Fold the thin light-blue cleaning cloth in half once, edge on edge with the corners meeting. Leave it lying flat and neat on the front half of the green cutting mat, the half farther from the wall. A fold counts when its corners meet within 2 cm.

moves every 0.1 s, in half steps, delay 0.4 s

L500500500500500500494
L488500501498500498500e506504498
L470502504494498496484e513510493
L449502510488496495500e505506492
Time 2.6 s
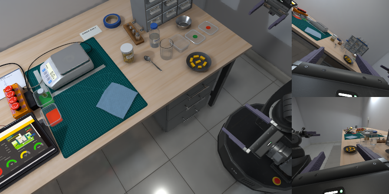C561 R628679453423510438437487576110e734628446 L573680325437507577569461560110e666615304

L433502515483494493474
L419504519481492491500
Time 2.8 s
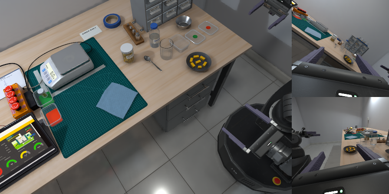C561 R628679453423510438437487576110e734628446 L573681325437508577569461561110e666615304

L410506523477492490479
L406506528477492490500
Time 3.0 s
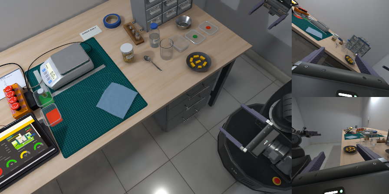C561 R628679453423510438437487576110e734628446 L569681326436511576568462562102e668616303

L408504531477492490483
L408504533475492490500
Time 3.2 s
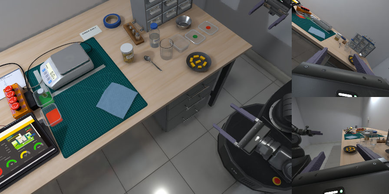C561 R628679453422510438437487576110e734628447 L561681328435518574566464566084e666616302

L409504537475490490483
L411504541477490490500
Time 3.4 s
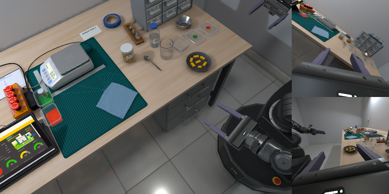C561 R628679453422510438437487576110e734628447 L551682331435527571563468571068e662613302

L413504543477490490488
L415504545475492492500
